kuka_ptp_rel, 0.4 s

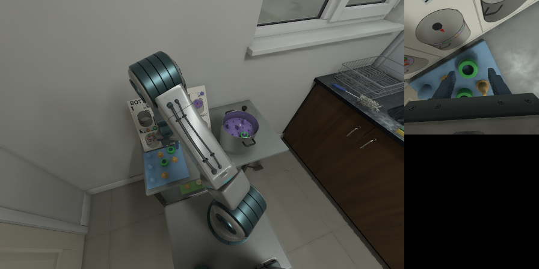R joints -28 43 -12 114 19 26 26, 498 144 59, 0 0 -100, -41 -91 0, 60. Torso joints 557. Base. Head -18 52. Camera -5 127 781, 58 -19 -79, -31 -95 0

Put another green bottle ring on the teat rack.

PTP_REL {A1 0.45, A2 3.77, A3 1.48, A4 -1.22, A5 0.97, A6 -2.72, A7 -0.10}
